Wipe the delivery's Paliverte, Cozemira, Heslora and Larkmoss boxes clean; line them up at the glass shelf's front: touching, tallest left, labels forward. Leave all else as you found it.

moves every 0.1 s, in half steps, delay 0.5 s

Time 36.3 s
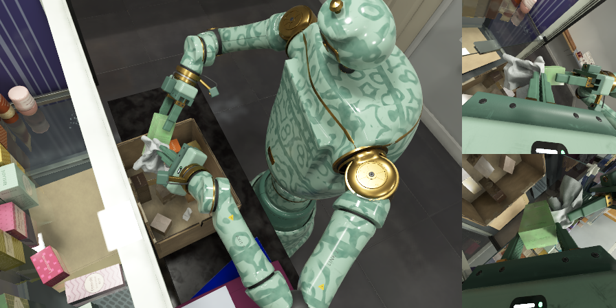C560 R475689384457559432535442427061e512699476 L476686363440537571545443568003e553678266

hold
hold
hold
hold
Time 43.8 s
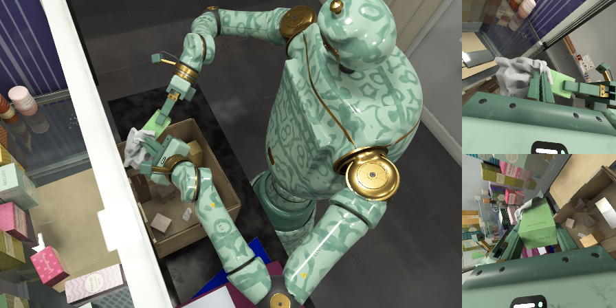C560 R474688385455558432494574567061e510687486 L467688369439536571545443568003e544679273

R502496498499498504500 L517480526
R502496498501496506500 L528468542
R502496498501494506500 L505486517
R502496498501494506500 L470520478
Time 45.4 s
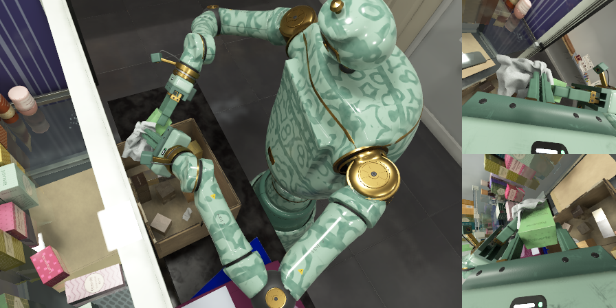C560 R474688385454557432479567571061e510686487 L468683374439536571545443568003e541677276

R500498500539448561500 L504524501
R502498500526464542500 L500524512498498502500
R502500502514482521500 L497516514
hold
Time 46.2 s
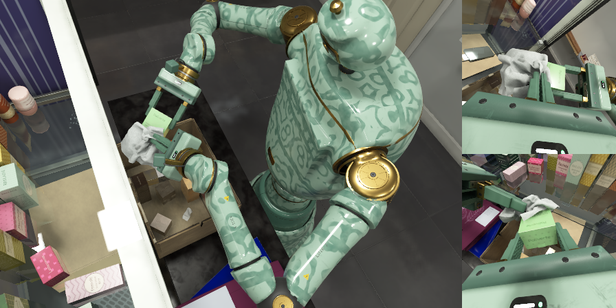C560 R474687384455557432411480542061e509681489 L472686370436539566543447573003e544678273

hold
hold
R502496498499498504500 L489510485
R502496498501496506500 L473520470
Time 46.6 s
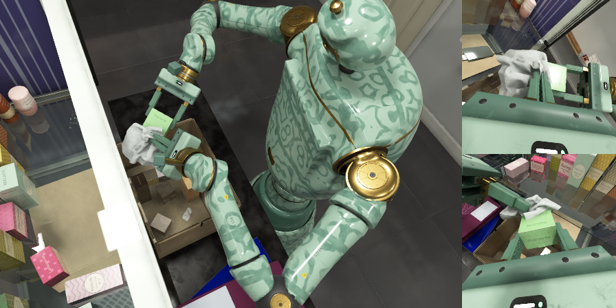C560 R474688385455558432411476539061e509681489 L472687370436539566543448573003e544679273

R500496498501496506500 L463524460
R500496498501496504500 L467518469
R502496500501494506500 L495494513
R504496501501494506500 L522466564
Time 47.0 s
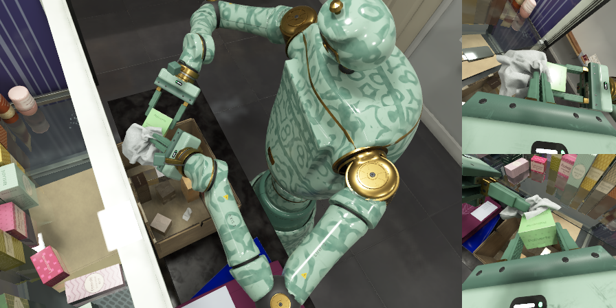C560 R474688385455558432411476538061e509680489 L472687370436539566543448573003e544679273

R504496501499494506500 L536448593
R502498500501494506500 L535450591
R500498498501494506500 L510476543
R501498496501496506500 L483504493e498490498
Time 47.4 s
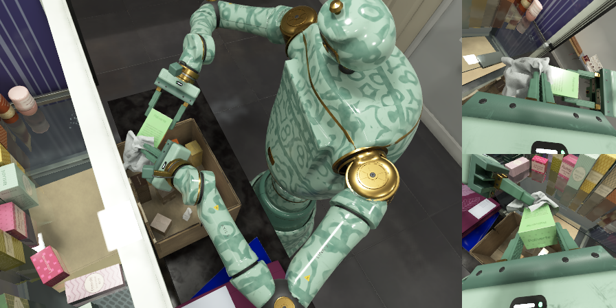C560 R474688384455558432411472536061e508680489 L466690364436539566543447573003e546678271

R503496496501496506500 L469518463
R503496496503494507500 L468516457
R502496500 L484498460
L501478464
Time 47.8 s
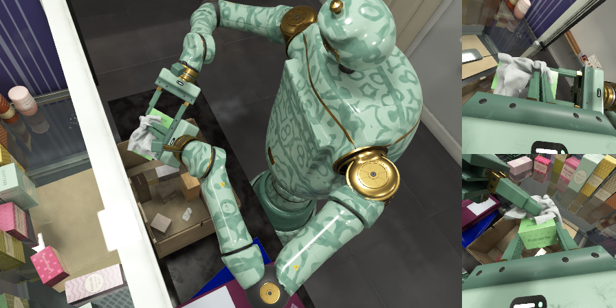C560 R474688385455558432411468532061e509680489 L471682379436539566543448573003e538678279

L507476475
hold
hold
hold
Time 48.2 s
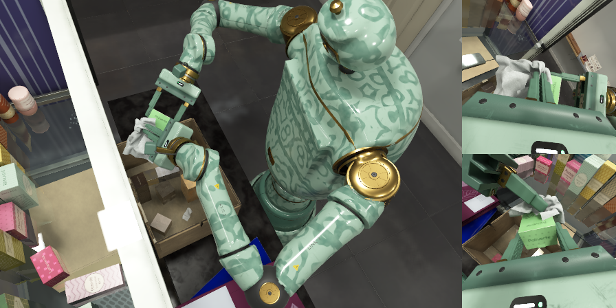C560 R474688384455557432411463528060e508680489 L466684374436539566543447573003e539676277

hold
hold
hold
hold
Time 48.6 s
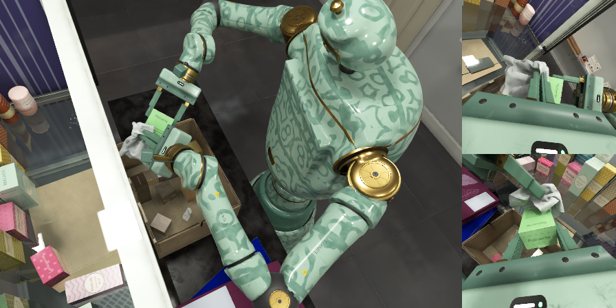C560 R474687384455557431411463527060e509680490 L466680369436539566543448573003e541673274

hold
hold
hold
hold
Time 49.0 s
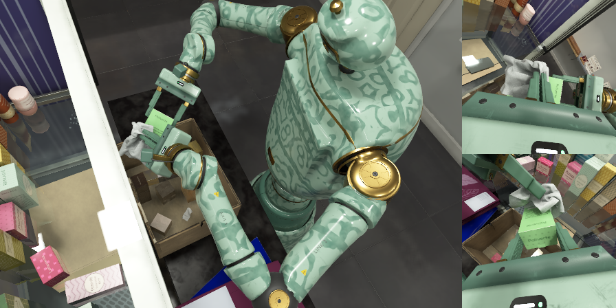C560 R474687384455557431411463527060e509680489 L466680369436539566543447573003e541673274

hold
hold
hold
hold
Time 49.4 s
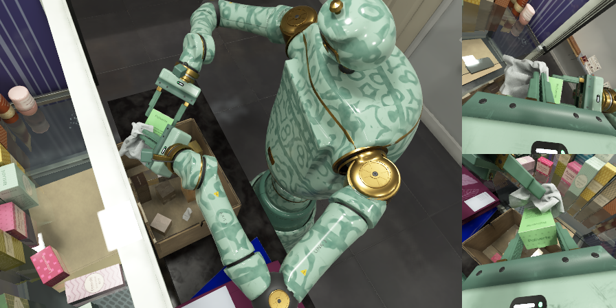C560 R474687384455557431411463527060e509680489 L466680369436539566543447573003e541673274

B500501507
B500504519
B500508534
B499511548
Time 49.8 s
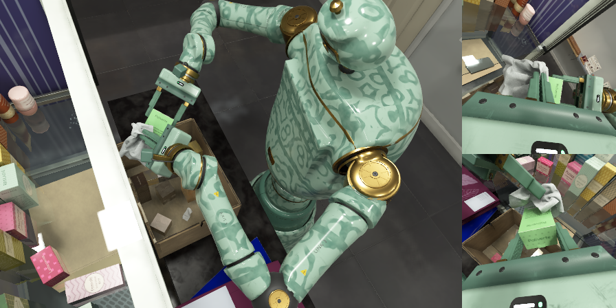C560 R474687384455557431411463527060e509680489 L466681369436539566543447573003e541673274

B499513560
B498515568
B498516574
B498516575
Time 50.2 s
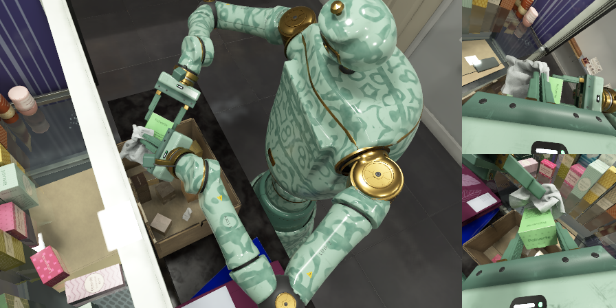C560 R474688380457557430410463524060e506680487 L467681364434539564541448575003e544673272

B499516574
B499515568
B499513559
B499511548
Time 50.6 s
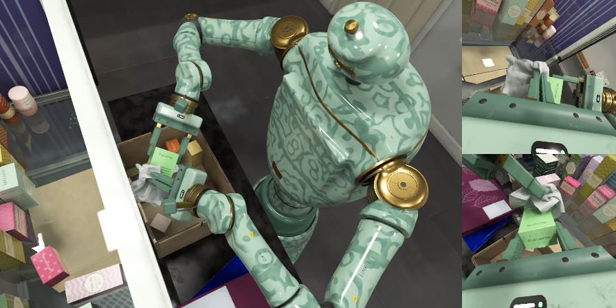C560 R480688352471557423407463508060e494680466 L476681336423539551527448581003e566673260

B499508535
B500504520
hold
hold
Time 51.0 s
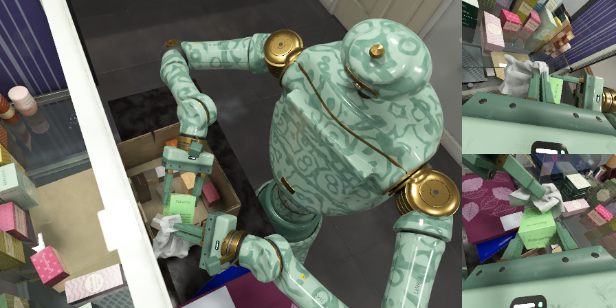C560 R493688323487557419408463489060e482680437 L492681306415539534510447584003e596673250

hold
hold
hold
hold
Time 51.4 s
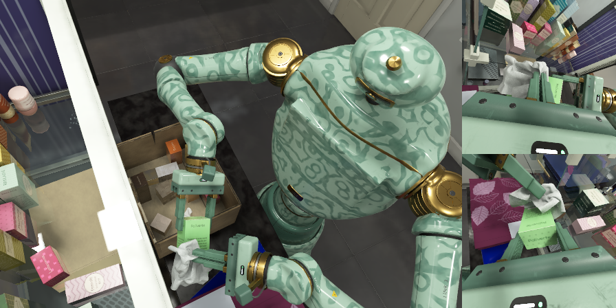C560 R500687312494557418409463481060e479680421 L501680295412539527502447585003e612673248

hold
hold
hold
hold
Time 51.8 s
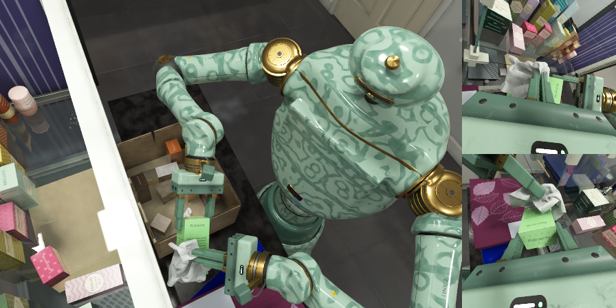C560 R500687312494557418409463481060e479680421 L500680295412539527502447585003e612673248

R489498514506506491500 L509498487
R471496531512512482500 L521502476502502498500
R448494555523522468500 L539524479505506497500
R430492574533532456500 L552546494507510495500
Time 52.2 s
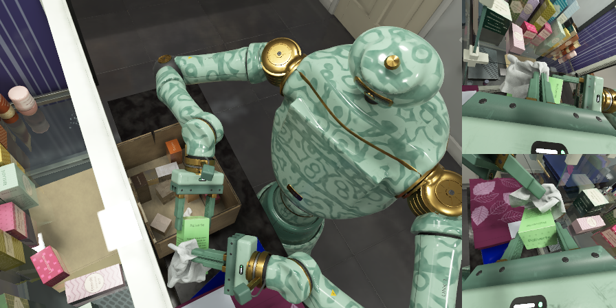C560 R499687312494557418409463481060e479680421 L500681295412539527502447585003e612673248

R419490588539540451500 L547552509507510495500
R416488591540544451500 L534540515507508495500
R414488595544548454500 L516524511
R414488595545550458500
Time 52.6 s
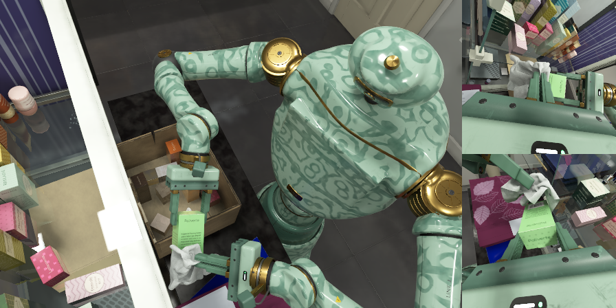C560 R496687316495562422405472484060e478677423 L503681292412539528503447585003e615673247

R414486595548554465500 L502500502
R412486592549556469500
R410488582550556473500
R408494563549558477500
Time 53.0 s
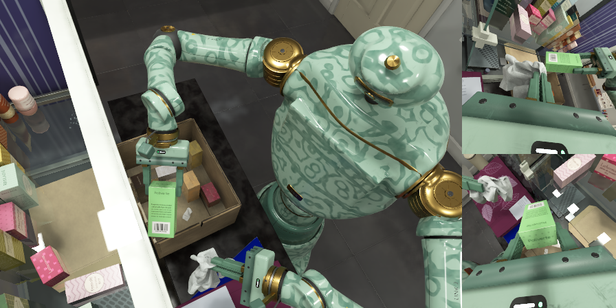C560 R479686334501581442401509510061e478666433 L511691293416541535506442582003e624675246

R403504525550558484500
R401512494549556489500
R413514478544546497500
R429514476533534500500
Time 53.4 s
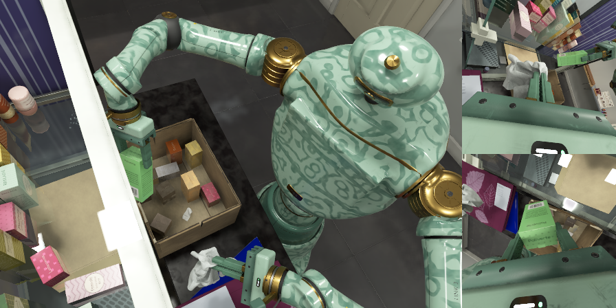C560 R462683354509595470418524552061e478657435 L512691293416541535506442582003e625676246

R455510483518518504500
R475508491507508504500
R490502498502502502500
R498500500
